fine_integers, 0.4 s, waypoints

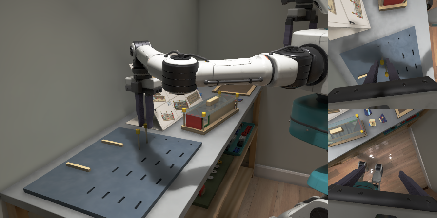R 336 -163 295, 0 0 -100, 0 -100 0, 128. L 410 512 88, -6 1 -100, -91 -41 5, 29. Base. Camera -464 907 483, 83 -45 -34, -48 -88 -2
33585,-16265,29534,-31400,-8,-7,12800,40976,51160,8759,26146,-16985,-870,2860,0,0,0

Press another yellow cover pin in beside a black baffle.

33587,-16268,29532,-31400,-6,-6,12800,40980,51140,8785,26153,-16992,-845,0,13,9,4
